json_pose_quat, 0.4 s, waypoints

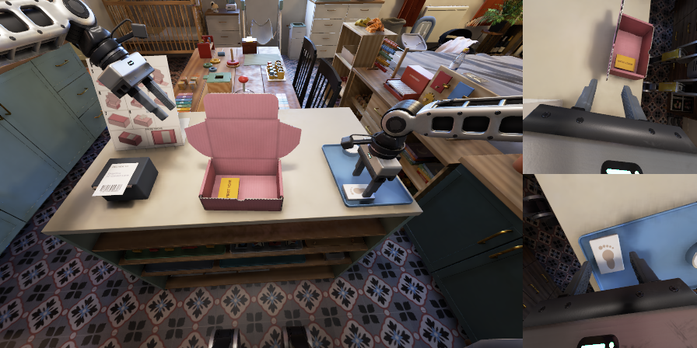R 447 -302 52, -1 0 -100, 100 -1 -1, 68. L 556 222 229, -9 -54 -84, -100 5 7, 45. Base. Camera 118 -3 476, 66 -2 -75, -3 -100 0
{"right": {"position": [0.447, -0.302, 0.052], "rotation": [0.001, -0.712, -0.702, 0.003], "gripper": 0.068}, "left": {"position": [0.556, 0.222, 0.229], "rotation": [0.230, 0.669, -0.686, 0.170], "gripper": 0.045}, "base": [0.000, 0.000, 0.000]}

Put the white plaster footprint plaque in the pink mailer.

{"right": {"position": [0.446, -0.301, 0.019], "rotation": [-0.002, -0.715, -0.699, 0.000]}, "left": {"position": [0.556, 0.223, 0.229]}}
